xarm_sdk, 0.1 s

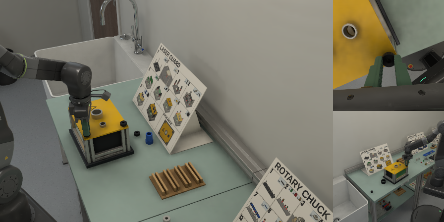R 411 18 1039, 1 0 -100, -67 -75 0, 19. Base. Camera -224 -1004 1923, 59 58 -57, 69 -72 -1
arm.set_servo_cartesian([411.0, 18.2, 1038.6, -179.8, -0.7, -41.8])
arm.set_gripper_position(143)
base.move(0.0, 0.0, 0.0)

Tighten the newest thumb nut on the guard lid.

arm.set_servo_cartesian([412.0, 19.0, 1036.3, -179.6, -0.8, -41.5])
base.move(0.2, 0.0, 0.0)
